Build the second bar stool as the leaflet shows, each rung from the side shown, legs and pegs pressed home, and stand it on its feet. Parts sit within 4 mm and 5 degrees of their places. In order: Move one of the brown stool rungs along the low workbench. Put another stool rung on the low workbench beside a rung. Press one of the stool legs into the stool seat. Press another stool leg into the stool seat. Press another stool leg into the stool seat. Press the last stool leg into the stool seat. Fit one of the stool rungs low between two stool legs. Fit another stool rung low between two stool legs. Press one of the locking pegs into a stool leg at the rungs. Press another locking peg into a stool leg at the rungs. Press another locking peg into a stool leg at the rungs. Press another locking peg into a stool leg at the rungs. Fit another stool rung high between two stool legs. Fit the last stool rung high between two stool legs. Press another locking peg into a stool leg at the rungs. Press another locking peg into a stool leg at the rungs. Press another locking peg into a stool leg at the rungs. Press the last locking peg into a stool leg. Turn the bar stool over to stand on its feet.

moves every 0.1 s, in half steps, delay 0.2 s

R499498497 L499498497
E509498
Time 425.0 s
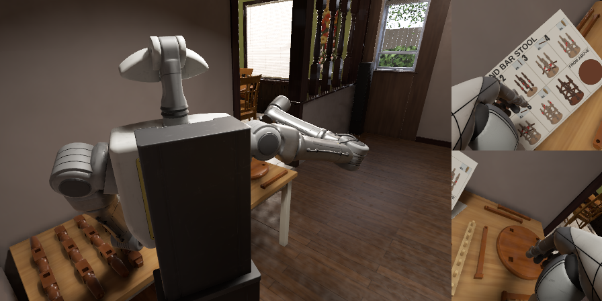C523 R540620555500600500464500593104t509490633i525612635m507613635r489613631e605599469 L402637514500600500536500407103t509510633i525388635m506387635r489387631e409654437

E532492
E565483
E599474
E627467
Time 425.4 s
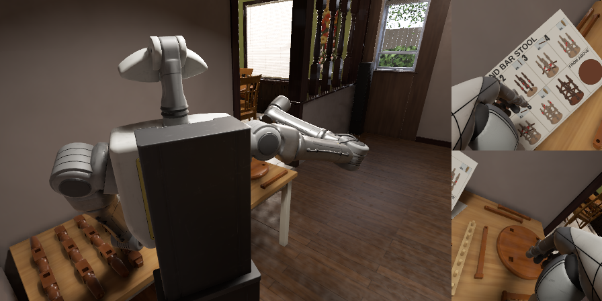C523 R540620555500600500464500593104t509490633i525612635m507613635r489613631e605599469 L402637514500600500536500407103t509510633i525388635m506387635r489387631e409654437

E642463
E644462
E631465
E605472
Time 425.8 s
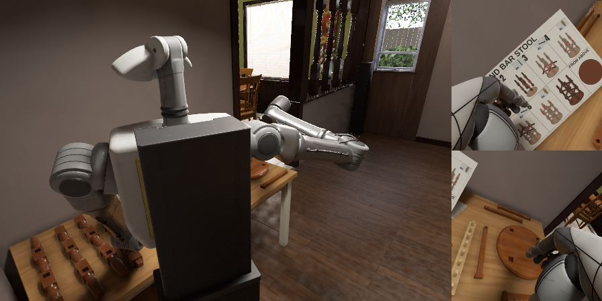C523 R540620555500600500464500593104t509490633i525612635m507613635r489613631e605599469 L402637514500600500536500407103t509510633i525388635m506387635r489387631e409654437

E569482
hold
hold
hold
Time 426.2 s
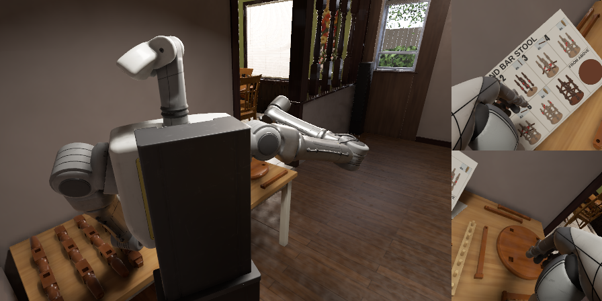C523 R540620555500600500464500593104t509490633i525612635m507613635r489613631e605599469 L402637514500600500536500407103t509510633i525388635m506387635r489387631e409654437

hold
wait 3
E492500
E473500
E446500
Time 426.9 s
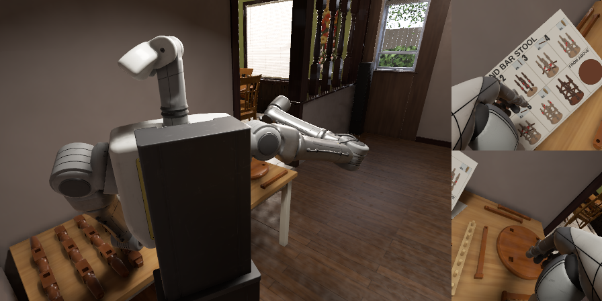C523 R540620555500600500464500593104t509490633i525612635m507613635r489613631e605599469 L402637514500600500536500407103t509510633i525388635m506387635r489387631e409654437

E416500
E387500
E363500
E344500
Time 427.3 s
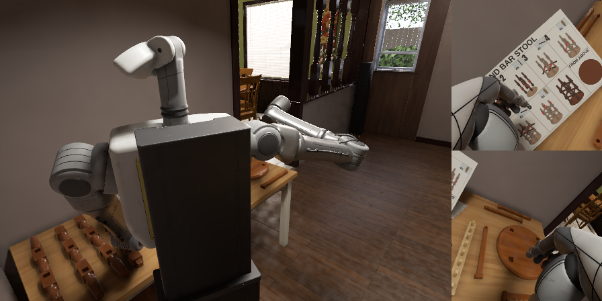C523 R540620555500600500464500593104t509490633i525612635m507613635r489613631e605599469 L402637514500600500536500407103t509510633i525388635m506387635r489387631e409654437

E331500
E326500
E328500
E337500
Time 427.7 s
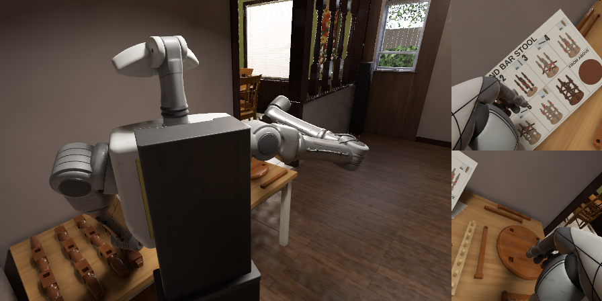C523 R540620555500600500464500593104t509490633i525612635m507613635r489613631e605599469 L402637514500600500536500407103t509510633i525388635m506387635r489387631e409654437

E353500
E375500
E403500
E434500
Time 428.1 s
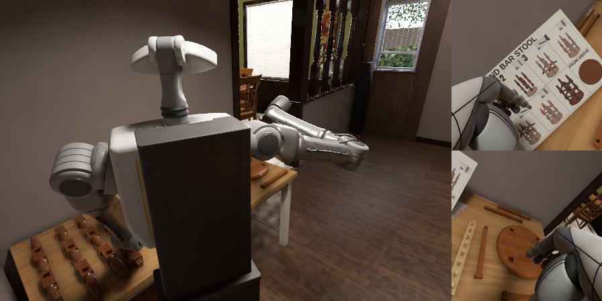C523 R540620555500600500464500593104t509490633i525612635m507613635r489613631e605599469 L402637514500600500536500407103t509510633i525388635m506387635r489387631e409654437

hold
hold
hold
hold
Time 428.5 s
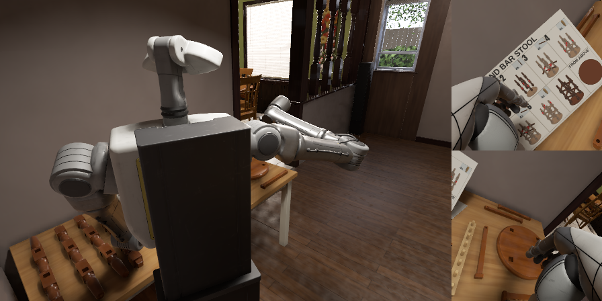C523 R540620555500600500464500593104t509490633i525612635m507613635r489613631e605599469 L402637514500600500536500407103t509510633i525388635m506387635r489387631e409654437

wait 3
B500499500
B501495502
B503490504
B505483506
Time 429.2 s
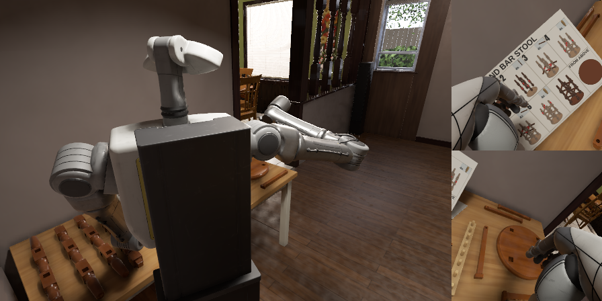C523 R540620556500600500463500593104t509490633i525612635m507613635r489613631e606599470 L402637514500600500537500407103t509510633i525388635m506387635r489387631e409654438

B507477508
B509471511
B510466513
B511460514
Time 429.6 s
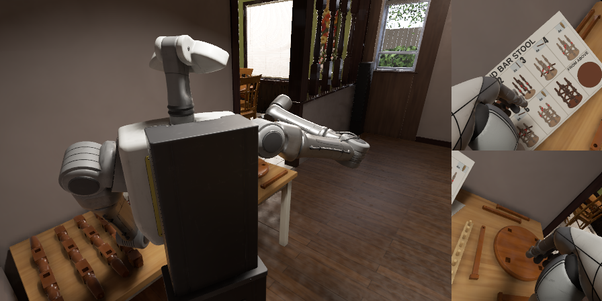C523 R544620562500600500462500592104t509490633i525612635m507613635r489613631e611599479 L406637517500600500538500408103t509510633i525388635m506387635r489387631e416654442

B513455516
B515451518
B516446520
B517442521
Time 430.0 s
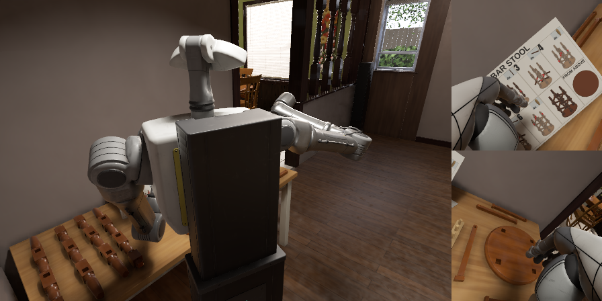C523 R550620575500600500458500591104t509490633i525612635m507613635r489613631e622599496 L415637525500600500542500409103t509510633i525388635m506387635r489387631e428654451

B519439523
B520436524
B520433524
B520431525
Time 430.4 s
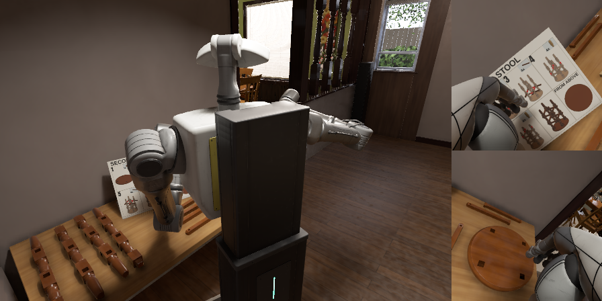C523 R560620599500600500451500587104t509490633i525612635m507613635r489613631e636599522 L428637539500600500549500413103t509510633i525388635m506387635r489387631e445654464

B521430526
B522429526
B522429526
B522429526
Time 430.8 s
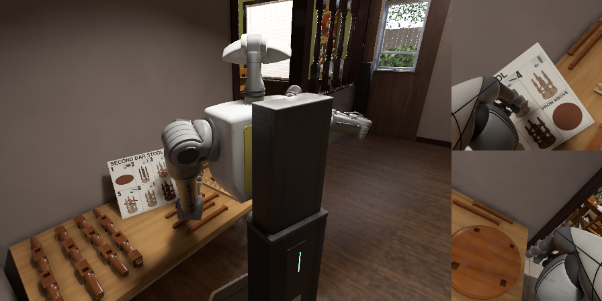C523 R568620624500600500445500584104t509490633i525612635m507613635r489613631e649599553 L441637554500600500555500416103t509510633i525388635m506387635r489387631e464654481

B521429526
B521431525
B521433525
B520435524
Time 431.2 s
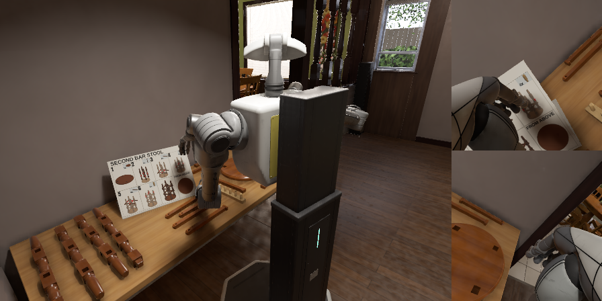C523 R574620647500600500440500580104t509490633i525612635m507613635r489613631e661599585 L452637569500600500560500420103t509510633i525388635m506387635r489387631e481654500

B519437523
B518440522
B517444520
B515449519
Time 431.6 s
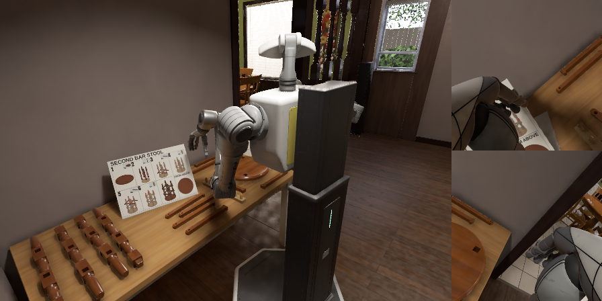C523 R578620671500600500434500575104t509490633i525612635m507613635r489613631e669599615 L462637585500600500566500425103t509510633i525388635m506387635r489387631e496654517

B513454517
B512458515
B511463513
B509469512
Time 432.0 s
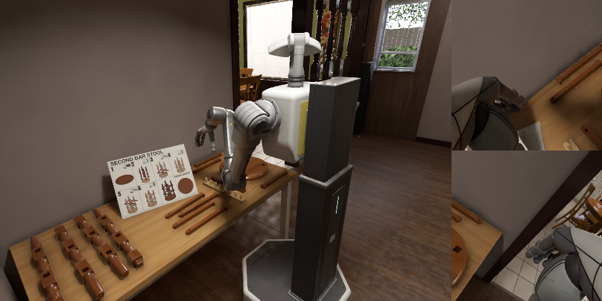C523 R581620691500600500430500571104t509490633i525612635m507613635r489613631e674599637 L470637599500600500570500429103t509510633i525388635m506387635r489387631e506654531

B507475510
B506480507
B504486505
B502493503
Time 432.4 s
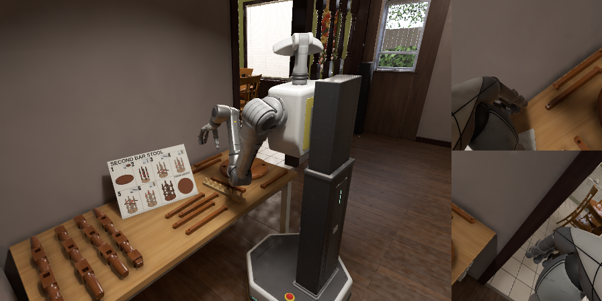C523 R581620701500600500428500570104t509490633i525612635m507613635r489613631e676599650 L473637605500600500572500430103t509510633i525388635m506387635r489387631e511654539

hold
hold
hold
hold
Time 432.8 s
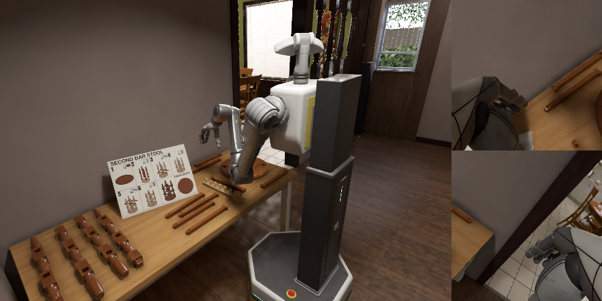C523 R581620703500600500428500569104t509490633i525612635m507613635r489613631e677599652 L474637607500600500572500431103t509510633i525388635m506387635r489387631e512654540

hold
hold
hold
E502500
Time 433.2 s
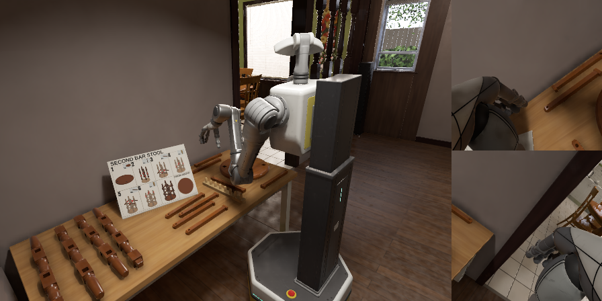C523 R581620703500600500428500569104t509490633i525612635m507613635r489613631e677599652 L474637607500600500572500431103t509510633i525388635m506387635r489387631e512654541

E518502
E548506
E583511
E611515
E625517
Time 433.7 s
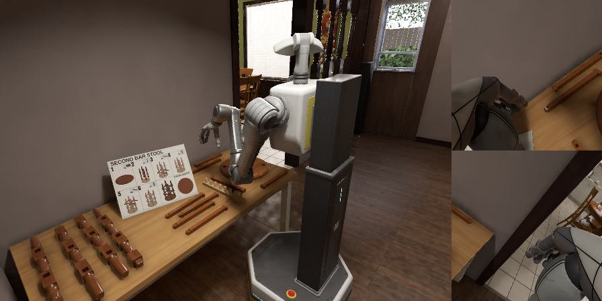C523 R581620703500600500428500569104t509490633i525612635m507613635r489613631e677599652 L474637607500600500572500431103t509510633i525388635m506387635r489387631e512654540

E620516
E597513
E561508
hold
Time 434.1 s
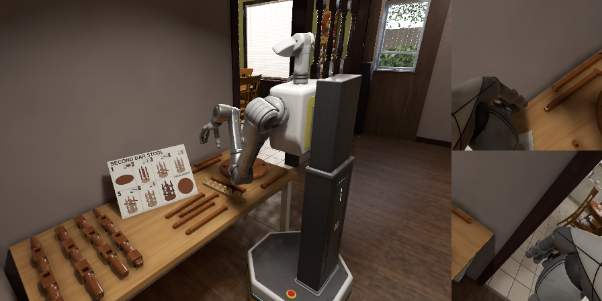C523 R581620703500600500428500569104t509490633i525612635m507613635r489613631e677599652 L473637607500600500572500431103t509510633i525388635m506387635r489387631e512654540

hold
hold
hold
hold
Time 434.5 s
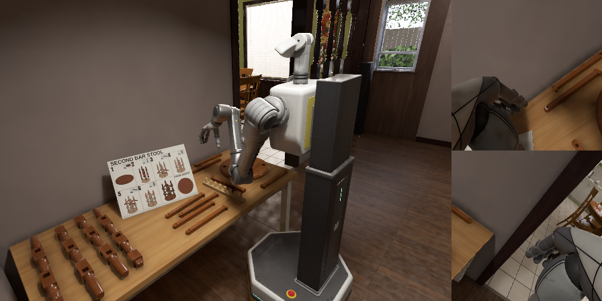C523 R581620703500600500428500569104t509490633i525612635m507613635r489613631e677599652 L473637607500600500572500431103t509510633i525388635m506387635r489387631e512654540

hold
R500498497
R500506497e499508501 L500506497e499508501
R500520497e499522501 L500520497e499522501
R500536497e499538501 L500536497e500536500
R500546497e499548499 L500548497e503544497
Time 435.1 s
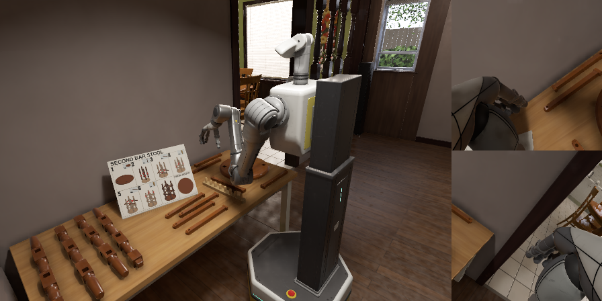C523 R581622703500600500428500569104t509490633i525612635m507613635r489613631e677601652 L474639607500600500572500431103t509510633i525388635m506387635r489387631e512656540

R500552497e499550499 L500554497e504548493
R500548497e499548499 L500548497e503546497
R500540497e499544501 L500542500e499542501
R500538497e499544501 L500540500e499542501
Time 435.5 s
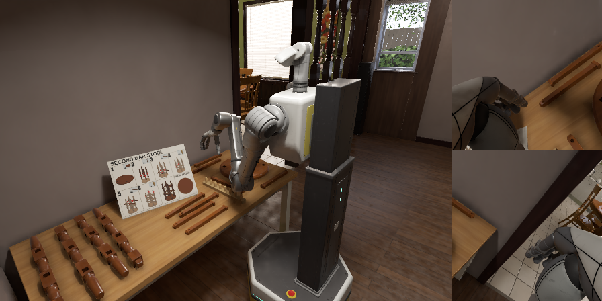C523 R581634703500600500428500569104t509490633i525612635m507613635r489613631e677611652 L474651607500600500572500431103t509510633i525388635m506387635r489387631e513666539

R500540497e499542501 L500542497e500542500
R500540497e499542501 L500540497e501542501
R501536499e499542501 L500538497e500540503
R501534499e499540501 L500536497e498540504
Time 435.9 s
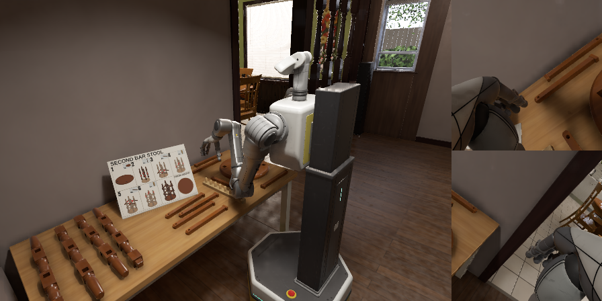C523 R581643703500600500428500569104t509490633i525612635m507613635r489613631e677619652 L474659607500600500572500431103t509510633i525388635m506387635r489387631e513675539

R500526497e498534504 L500528497e493536510
R500514497e498522504 L500514497e494522511
hold
hold
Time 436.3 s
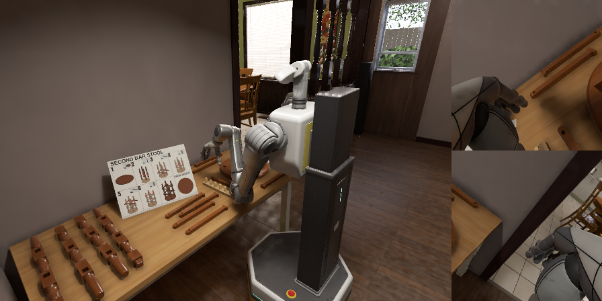C523 R581648703500600500428500569104t509490633i525612635m507613635r489613631e677626652 L473664607500600500572500431103t509510633i525388635m506387635r489387631e512682541

hold
hold
R485504495501500501500t500501500i500499500m500499500r500499500 L497506514t500499500i500501500m500501500r500501500e483498497
R466510494503500503500t501504501i500496501m500495500r500496500 L492512532t501496501i500504501m500505500r500505500e462494495
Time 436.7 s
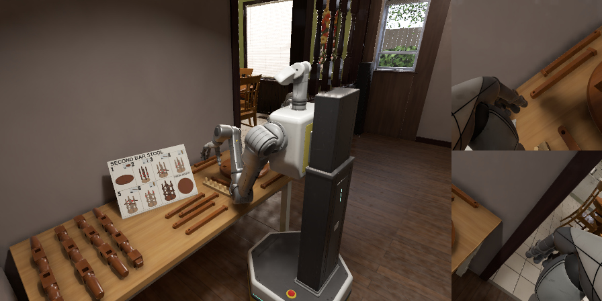C523 R582648703500600500428500569104t509490633i525612635m507613635r489613631e677626652 L474664607500600500572500431103t509510633i525388635m506387635r489387631e512682541

R444516490504500504500t501507501i500493501m500492500r500492500 L483518552t501493501i500507501m500508500r500508500e444486496
R428520488504500504500t502510500i500491500m500490500r500490500 L477522566t502490500i500510500m500510500r500510500e432480498
R415524489506500506500t502511500i500489500m500490500r500489500 L475526579t502489500i500511500m500511500r500510500e422470502
R407526489507500507500t502510500i500491499m500489500r500489500 L475528584t502490500i500509499m500511500r500511500e416462508
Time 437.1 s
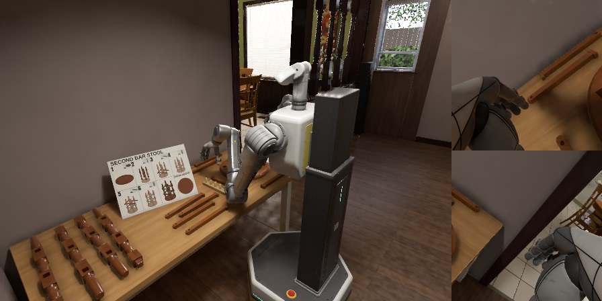C523 R569652702498600502428497569087t510499634i525603636m506603635r489604631e670630656 L470669619500600499572499431087t510501634i525398636m506397635r489396631e501679540

R401528489508500509500t501509500i500491500m500489500r500489500 L475528590t501491500i500509500m500511500r500511500e415452515
R400530488508500509500t502510500i500490500m500489500r500489500 L475530596t502490500i500510500m500511500r500511500e419442522
R400528485508500509500t502510500i500489500m500489500r500489500 L474530594504498499500t502489500i500511500m500511500r500511500e424434528
R401526484508500509500t502510500i500490500m500495500r500495500 L474530591t502490500i500510500m500505500r500505500e431430532
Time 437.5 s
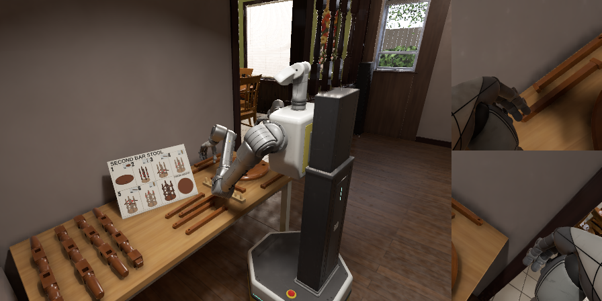C523 R551657701494600507428491569066t512510634i525592636m506591635r489591631e654640662 L466674636499600498572499431066t512490634i525408636m506409635r489408631e484669544

R403530485507498507500t500503500i500496500m500495500r500495500 L474530591t500497500i500504500m500505500r500505500e442426541
R404534486505498509500t500502500i500497500m500496500r500497500 L475530593t500498500i500503500m500503500r500503500e465430553
R415528487505500509500m500499500 L478524584t500499500i500502500m500501500e494448555
R430520490507500507500t500509499i500493499m500498499 L484518570t500490499i500507499m500502499e514464553
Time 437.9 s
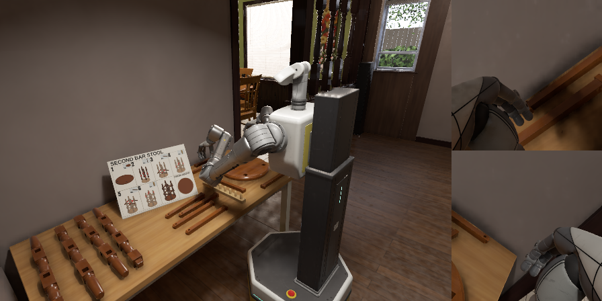C523 R530664698489599511428484568050t513517634i525584636m506584635r489584631e636650663 L460681656500600498573499432050t513483634i525417636m506417635r489416631e473654553

R448512495506500506500t500502500i500499500m500499500 L492512552504500502500t500499500i500501500m500501500r500501500
R463510496t500504500i500497500m500497500 L493508537t500496500i500502500m500503500
R482504498t500498500i500503500m500500501 L498504518t499503500i500497500m500500501
Rt500498500 L500500506i500498500
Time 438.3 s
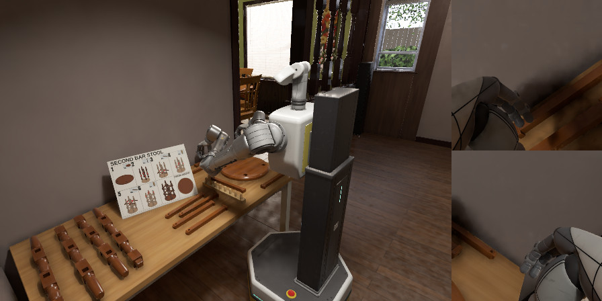C523 R518668697485598514429480568043t514522634i525580635m506581635r489583631e626654662 L457685668500600499573499432042t514478634i525420635m506419635r489417631e476648562

Ri500502500m500501500 Lm500499500
hold
hold
hold
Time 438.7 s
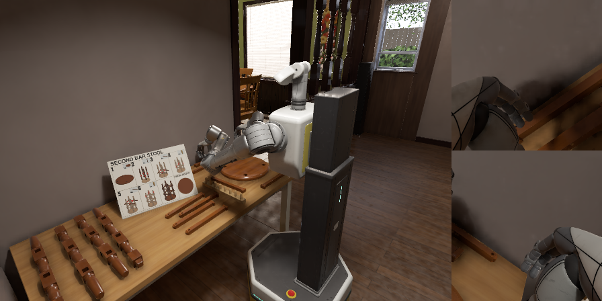C523 R517668697485598514429480567046t514520634i525582635m506582635r489583631e625655662 L457685668500600500573500432046t514480634i525418635m506418635r489417631e476648562

hold
R500496497 L502496496
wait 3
L501500499
L501506499
L503510497
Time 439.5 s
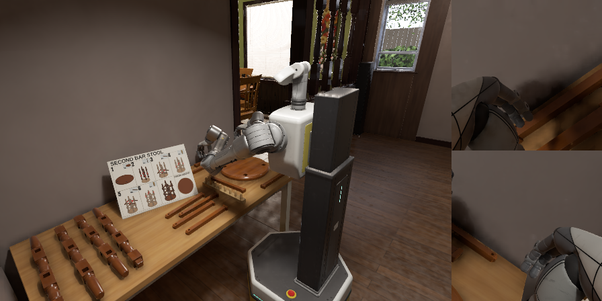C523 R517667697485598514429480568046t514520634i525582635m506582635r489583631e625655662 L457685668499600500573500432046t514480634i525418635m506418635r489417631e476648562

L502510496
L502510496
L503512497
L503512497
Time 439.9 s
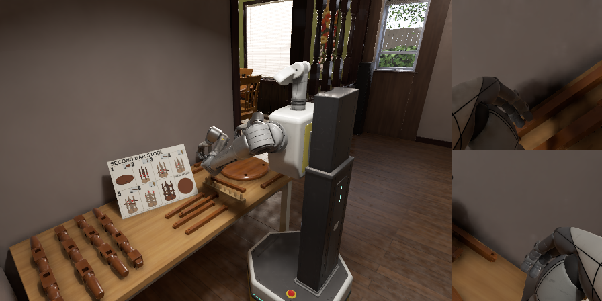C523 R517667697485598514429480568046t514520634i525582635m506582635r489583631e625655662 L458688668499600500573500432046t514480634i525418635m506418635r489417631e477649562

L500512497
L500510497
L501510499
L501508499
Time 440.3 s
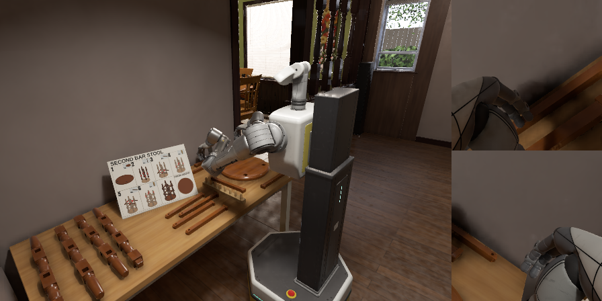C523 R517667697485598514429480568046t514520634i525582635m506582635r489583631e625655662 L458690668500600500573500432046t514480634i525418635m506418635r489417631e478650562

L500510497
L500510497
L500510497
L501508499
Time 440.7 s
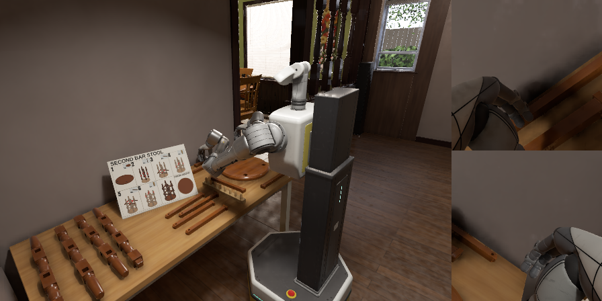C523 R517667697485598514429480568046t514520634i525582635m506582635r489583631e625655662 L458693668500600500573500432046t514480634i525418635m506418635r489417631e479651561

L503510497
L503510497
L503510497
L503510500
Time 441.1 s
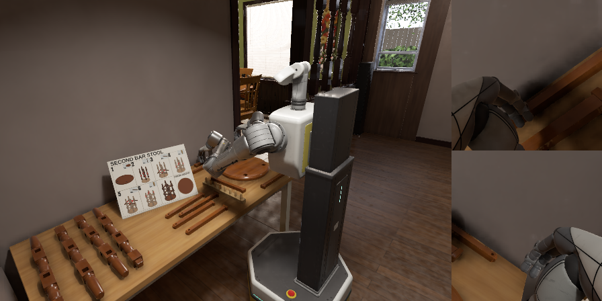C523 R517667697485598514429480568046t514520634i525582635m506582635r489583631e625655662 L458695668499600500573500432046t514480634i525418635m506418635r489417631e479652561

L503510500500498500500
L503510497
L503508497
L502508496
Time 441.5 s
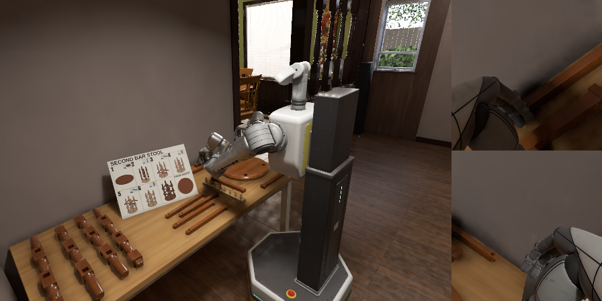C523 R517667697485598514429480568046t514520634i525582635m506582635r489583631e625655662 L459698668500600500574500433046t514480634i525418635m506418635r489417631e481652562

L500510497
L500498497
hold
hold
